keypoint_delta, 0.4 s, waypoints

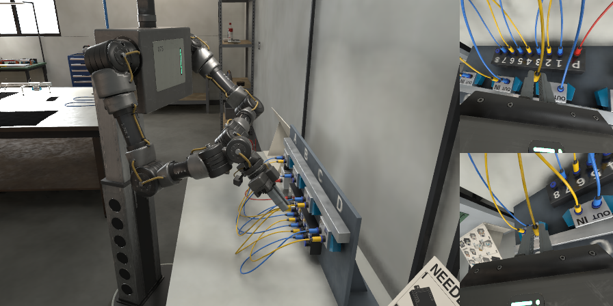R 156 504 870, 62 75 -23, 34 0 94, 12. L 135 553 1118, 69 68 -25, 34 0 94, 12. Base. Camera 731, 0 37 93, 100 0 0

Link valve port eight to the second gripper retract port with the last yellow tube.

R542530510473533572458528552 L539470503470525495485519515 B500500500
